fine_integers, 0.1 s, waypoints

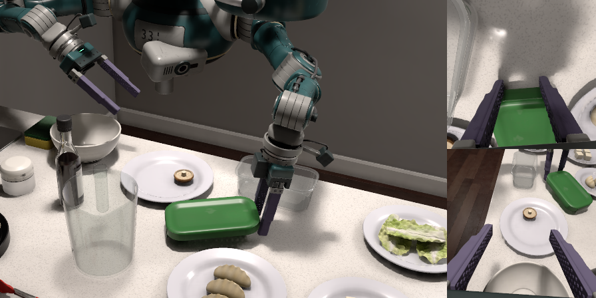R 330 13 148, 0 82 -57, 100 0 0, 80. L 443 351 23, 7 -13 -99, 88 47 0, 49. Camera 1274 528 673, -82 -25 -51, -33 94 6
33027,1326,14849,-16408,-16494,-8571,8000,44252,35119,2291,15527,25770,-1184,4878

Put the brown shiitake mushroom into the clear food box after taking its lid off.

33028,1316,14849,-16490,-16470,-8470,8000,44170,35177,1988,15684,25655,-1197,3896
